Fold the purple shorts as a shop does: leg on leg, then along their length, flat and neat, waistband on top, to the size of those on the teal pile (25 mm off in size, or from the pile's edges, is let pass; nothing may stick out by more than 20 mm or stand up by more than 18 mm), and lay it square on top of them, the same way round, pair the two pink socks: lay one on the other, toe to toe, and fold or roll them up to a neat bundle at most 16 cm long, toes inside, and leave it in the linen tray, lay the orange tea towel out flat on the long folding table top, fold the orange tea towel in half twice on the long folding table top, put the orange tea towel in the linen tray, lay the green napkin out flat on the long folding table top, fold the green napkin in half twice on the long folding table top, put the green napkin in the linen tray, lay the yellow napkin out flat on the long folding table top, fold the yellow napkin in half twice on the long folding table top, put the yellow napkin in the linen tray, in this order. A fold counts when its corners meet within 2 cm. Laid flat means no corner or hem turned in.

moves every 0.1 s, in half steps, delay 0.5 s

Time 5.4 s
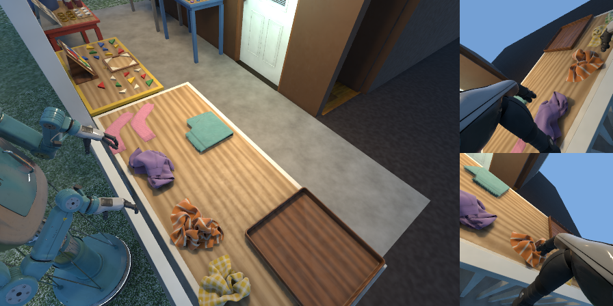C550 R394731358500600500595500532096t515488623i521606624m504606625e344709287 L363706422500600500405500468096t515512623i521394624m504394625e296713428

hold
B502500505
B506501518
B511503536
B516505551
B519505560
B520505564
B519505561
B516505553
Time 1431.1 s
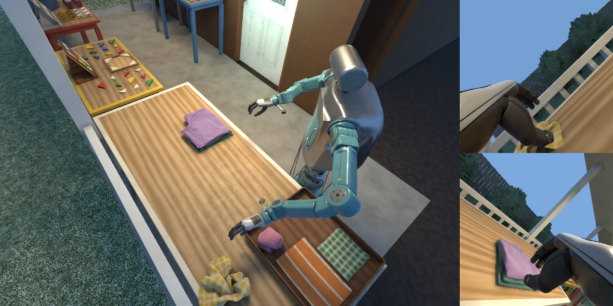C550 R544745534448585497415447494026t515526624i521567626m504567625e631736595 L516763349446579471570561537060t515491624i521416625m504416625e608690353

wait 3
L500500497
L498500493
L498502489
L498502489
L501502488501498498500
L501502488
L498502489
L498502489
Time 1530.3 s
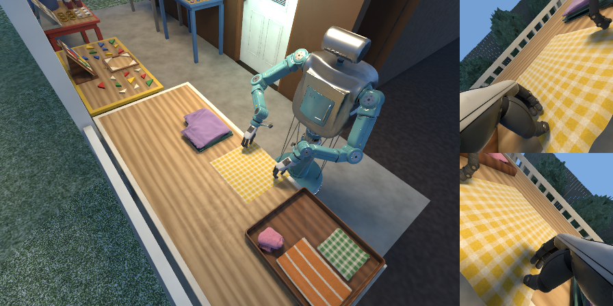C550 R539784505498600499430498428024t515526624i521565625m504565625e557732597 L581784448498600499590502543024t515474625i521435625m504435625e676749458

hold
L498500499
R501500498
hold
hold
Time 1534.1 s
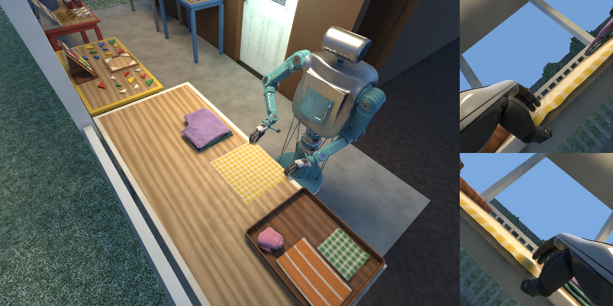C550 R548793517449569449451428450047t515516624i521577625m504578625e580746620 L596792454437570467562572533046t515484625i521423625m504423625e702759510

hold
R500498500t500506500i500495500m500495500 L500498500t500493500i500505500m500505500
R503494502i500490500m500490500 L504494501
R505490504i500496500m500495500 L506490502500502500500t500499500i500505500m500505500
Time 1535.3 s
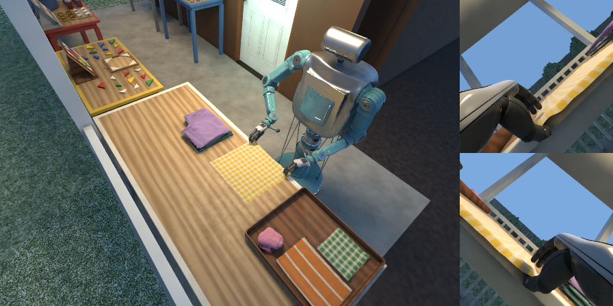C550 R548790517450570449451428450029t516524624i521568625m504568625e579746621 L595790454437570467562571533034t515481625i521432625m504431625e704759507

Li500499500m500499500
Ri500499500m500499500 Lt500502501i500499501m500500501
R502500501t500504500i500494500m500496500 L503498502t500496500i500504500m500505500
R504500501499500502500 L506498502499500502500t500495500i500505500
R506498505t500504500i500495500m500496500 L506496505t500494500i500506500m500506500
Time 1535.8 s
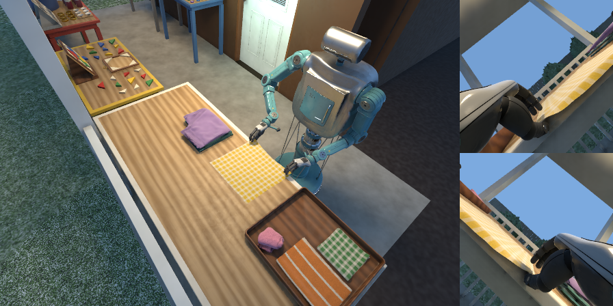C550 R548789517450570449451429450026t515527624i521567626m504568625e579745621 L595789454437570467562571533025t515473624i521434625m504433625e705759506

R506498505t500503500i500494500m500496500 L508496506t500496500i500505500m500505500
R505500504t500503500i500494500m500496500 Lt500495500i500505500m500505500
Rt500503500i500494499m500496500 L502500501t500495500i500506500m500506500
Rt500504500i500494499m500495500 Lt500495500i500505500m500505500
Rt500504500i500495500m500495500 Lt500495500i500506500m500506500
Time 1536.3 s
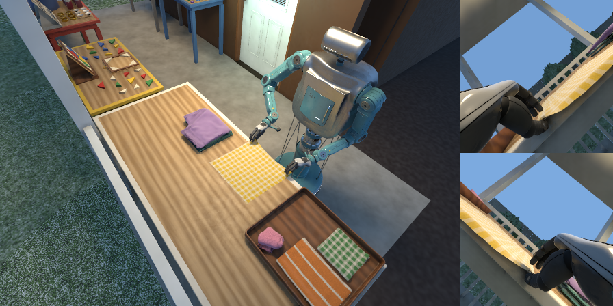C550 R549789517450570449451428450017t515531624i521562626m504564625e580745622 L596789454436569466561572533016t515469624i521438625m504438625e705758508

Rt500504500i500496500m500495500 Lt499495500i500506500m500506500
Rt500504500i500495500m500495500 Lt499495500i500506499m500506500
Rt500504500i500495499m500495500 Lt500494500i500506498m500505499
Rt500505500m500495500 Lt500492499
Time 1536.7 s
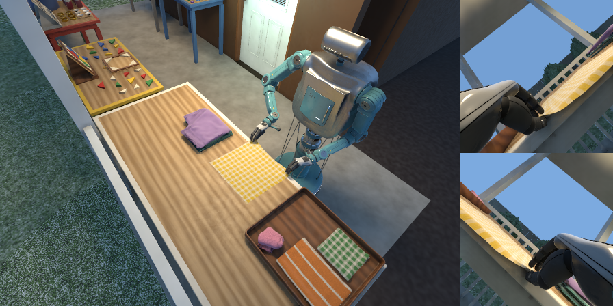C550 R549789518449570449451428450008t515534624i521554625m504558625e580745622 L597788455436569466561572533004t516464625i521445626m504445626e706758509

Rt500506500m500495500 Lt501492497i499506498
Rt500505499i499497499m500499500 L500500500t501486495i499509497m501506498
Rt501510496i499492497m500497498 Lt502481493i498512495m501507497
R500500500t501511496 Lm501507496
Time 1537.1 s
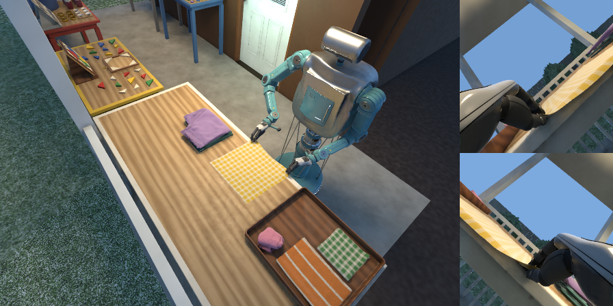C550 R549789518450570449451428450000t515537625i522551626m504552625e580745622 L597788455436569466561572533000t515461626i521449626m504451626e706758509

Ri499492497
Rt501512497i499492497m501497499 Li500512495
Rt501513496i498491497
R500494500t501514495i498490496m501496498 L498494499
R500478497501500498500t501515495 L496480499500500497500
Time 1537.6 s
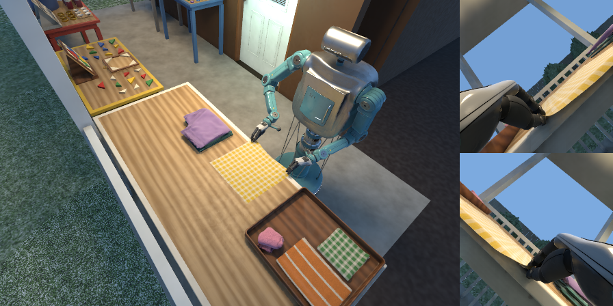C550 R549789518450570449451428450000t515537625i522550626m503549625e580745622 L597788455436569466561572533000t514461625i519451625m504452626e706758508

R495458494504502495500t502517494i499490496 L492460497502500494500
R490438490506502492500t502518494i499489496m500496498 L489442492504500491500
R485426486509500492500t502519493e463474502 L484430488507500488500
R482420484510500490500t502520493i499489495 L480426487507500488500
R478422483510500490500 L477426488507500488500
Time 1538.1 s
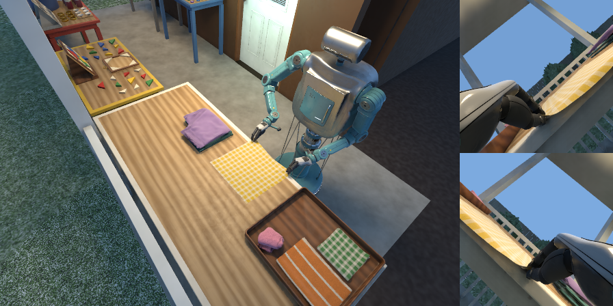C550 R549787518450570449451429450000t514537625i521549625m504548625e579745623 L596786455437570466562572533000t514461625i521451625m504452626e707758506

R476424482510500490500 L472426487508500486500
R473424480510500490500e451466475 L469424484508500486500
R472424477510500490500 L467424480507500488500
R472424477510500490500 L467424478507500488500
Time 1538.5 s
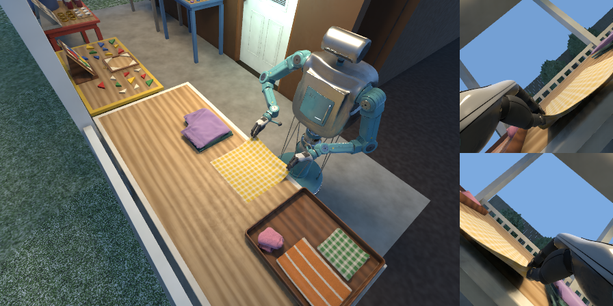C550 R547773515454576454446435447000t514538625i522549625m504548625e573740623 L593773453442576469567566536000t514461625i521451625m504452626e710756481

R472426477510500490500 L466422475507500488500
R471426476510500490500 L466422475507500488500e421470443
R472424474510500490500 L467424478507500488500
R472422477510500490500e458454456 L473426480507500488500
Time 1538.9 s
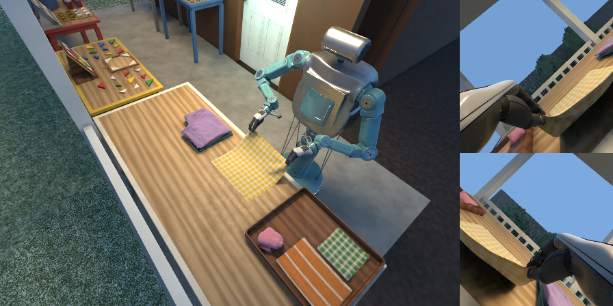C550 R541757511459582459442443442000t514539625i523549625m504548625e563734618 L587758450450582473572557539000t514461625i521451625m504451626e699753465

R479418482510500490500 L478422483506500489500
R482418487509500492500 L482418487506500489500
R486418489507500490500 L487418490506500489500
R489420492507500490500 L490418493506500489500
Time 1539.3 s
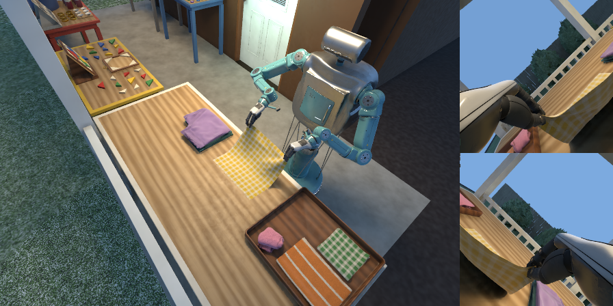C550 R536742506465587466438451438000t514539625i523549625m504548625e555727609 L581742445458588477577548541000t514461625i521451625m504451626e683748454

R494422495508500493500 L495418496504500491500
R502424501506500495500e480450473 L502420501505500494500
R510424513506500495500 L513422510505500494500
R520430520504500495500 L521426516502500494500
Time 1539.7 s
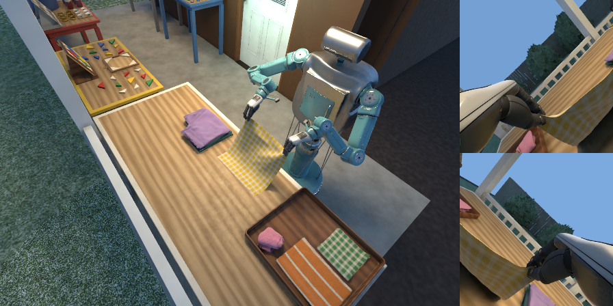C550 R532725503471591471435460435000t514539625i523549625m504548625e548717600 L577726442465592481581540543000t514460625i521451625m504451626e667739447

R523444520502500497500 L523444520501500496500
R519464512502500497500 L518464516502500497500
R511482506 L511484508
Rt503517494
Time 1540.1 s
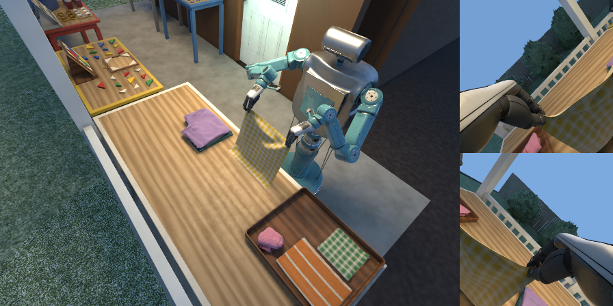C550 R532709504476594476434466433000t514539625i523549625m504548625e544707594 L578709443470594484583534545000t515460625i521451625m504451626e655728444

hold
hold
hold
R508498506 L508498506e504494491
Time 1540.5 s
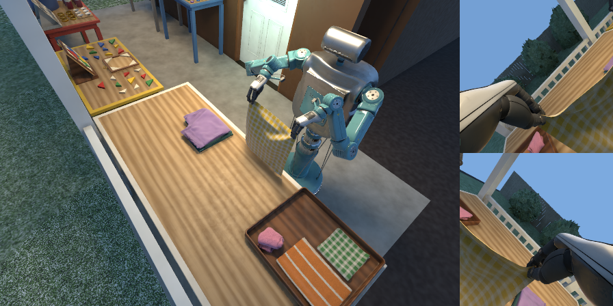C550 R536700507478595477433468433000t514539625i523549625m504548625e543703592 L582700446472595485584531545000t514460625i521451625m504451626e651722443

R519496514503500500500 L519496514e508488486
R530496520 L532494521500500497500e514484481
R538496523502500497500 L538494526502500497500e518478476
R541498526502500497500 L541496526502500497500e528466466
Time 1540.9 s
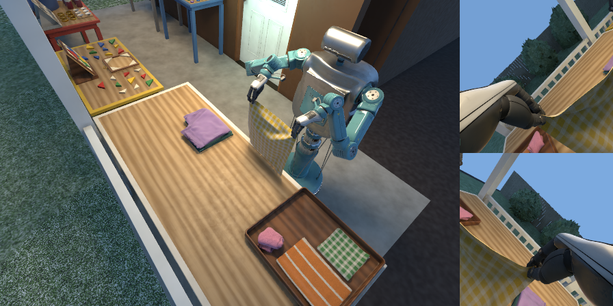C550 R536700507478595477433468433000t514539625i523549625m504548625e542703592 L582700446472595485584531545000t515460625i521451625m504451626e651722443

R539500525504500498500e496484509 L541500526502500497500e535460461
R538504526504500498500e494472518 L540504527504500495500e536458462
R538506529504500498500e495470524 L539510532e533462470
R536516529502500497500e498476526 L536518529502500497500e528476479
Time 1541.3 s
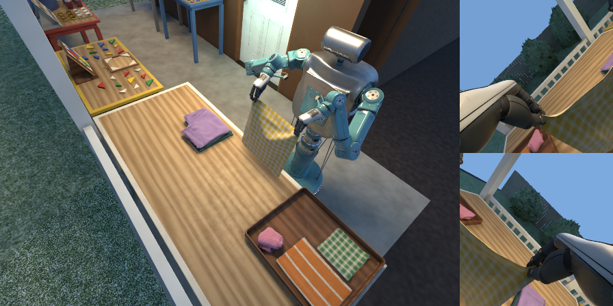C550 R542699511479595478433470432000t514539625i523549625m504548625e542702593 L588699450473595486584530545000t515460625i521451625m504451626e653719439

R532528524502500497500e498482529 L532528524502500497500e528490486
R521538516502498497500e501492528 L520536513e534498488
R508540509 L511540506e538500489
R502536504501500498500 L504536501e534500491
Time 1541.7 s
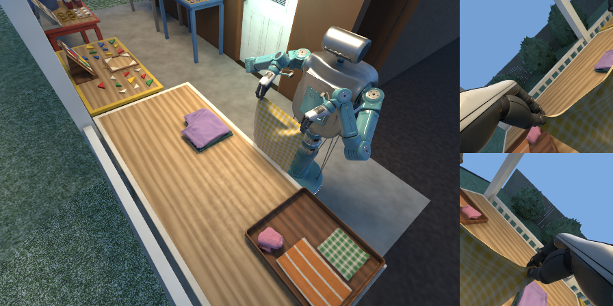C550 R550700517480596481433472432000t514539625i523549625m504548625e541697596 L596700456476596487584528546000t514460625i521451625m504451626e661711431

R502528501 L500528500501502498500
R501516498 L498516499
hold
L500500500
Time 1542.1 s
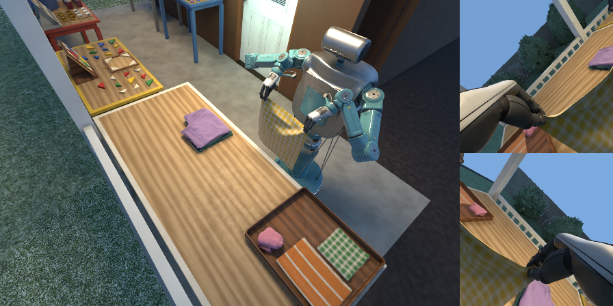C550 R555707520481596482433474431000t514539625i523549625m504548625e542696602 L601707459477596488585526546000t514460625i521451625m504451626e668710428

hold
hold
hold
hold
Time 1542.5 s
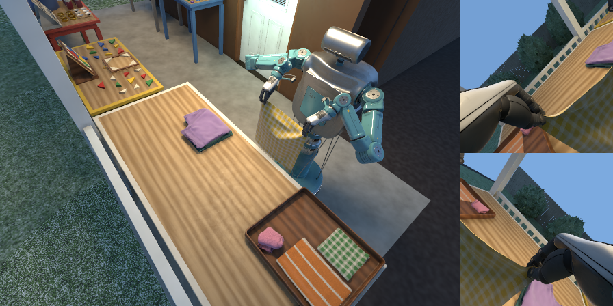C550 R555711520482597482432474431000t514539625i523549625m504548625e542698602 L601711459477597488585526545000t514460625i521451625m504451626e671711428

hold
hold
hold
hold
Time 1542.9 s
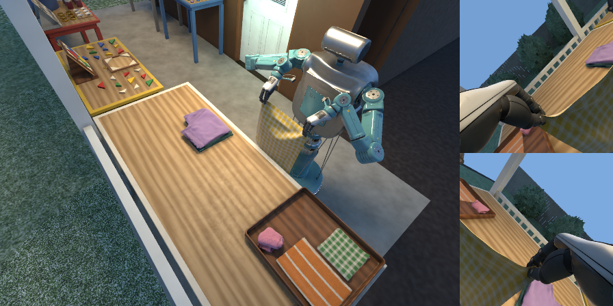C550 R555711520482597482432474431000t514539625i523549625m504548625e542698602 L601711459477597488585526546000t514460625i521451625m504451626e671711428

hold
hold
R489500494 L490500493e506482492
R477500488 L479500484e508472489
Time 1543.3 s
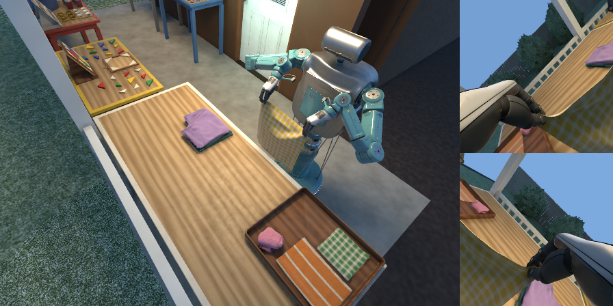C550 R555711520482597482432474431000t514539625i523549625m504548625e542698602 L601711459477597488585526545000t514460625i521451625m504451626e671711428

R463502479 L466502475
R458502473 L458504469
R456504469 L455506466
R455506466e500500493 L455506466499498502500
